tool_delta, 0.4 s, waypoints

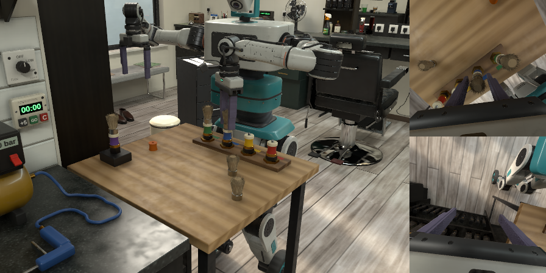R -295 362 1635, 0 100 0, 80 0 -61, 128. L 79 442 1229, 0 100 0, -34 0 94, 54. Base. Camera 542, 0 37 93, 100 0 0

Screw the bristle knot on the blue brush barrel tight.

R500500500 L500500500500500401500
